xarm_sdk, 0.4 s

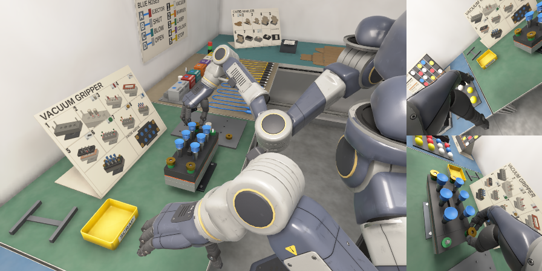R 527 -104 939, 0 0 -100, 67 74 0, 19, tips 17 29 124, 24 63 125, 6 63 125, -10 41 57, -21 41 52. L 335 357 999, 0 0 -100, -100 0 0, 96, tips 15 12 123, 21 -106 124, 4 -106 125, -13 -107 122, -28 -104 102. Base. Camera 210 572 1411, 32 -75 -57, -92 -40 0
right.set_servo_cartesian([526.8, -104.5, 939.0, 180.0, 0.0, 138.1])
right.set_gripper_position(165)
right.move_thumb(16.6, 29.3, 124.2)
right.move_index(24.0, 62.9, 124.8)
right.move_middle(6.0, 63.0, 124.8)
right.move_ring(-9.6, 41.4, 57.0)
right.move_little(-21.4, 40.8, 51.8)
left.set_servo_cartesian([335.0, 356.8, 999.5, 179.9, -0.2, -90.0])
left.set_gripper_position(850)
left.move_thumb(15.0, 12.0, 123.1)
left.move_index(21.1, -105.6, 124.2)
left.move_middle(4.0, -106.2, 125.3)
left.move_ring(-12.6, -106.9, 121.5)
left.move_little(-28.2, -104.4, 102.2)
base.move(0.0, 0.0, 0.0)

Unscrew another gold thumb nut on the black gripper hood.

right.set_servo_cartesian([527.4, -104.8, 938.6, 180.1, -0.1, 138.1])
right.set_gripper_position(275)
right.move_thumb(16.0, 22.3, 124.6)
right.move_index(24.2, 70.3, 124.9)
right.move_middle(6.0, 70.4, 125.0)
right.move_ring(-9.8, 40.9, 57.9)
right.move_little(-21.4, 40.8, 52.8)
left.set_servo_cartesian([335.2, 356.6, 999.4, 179.8, -0.2, -90.0])
base.move(-0.1, -0.1, 0.0)
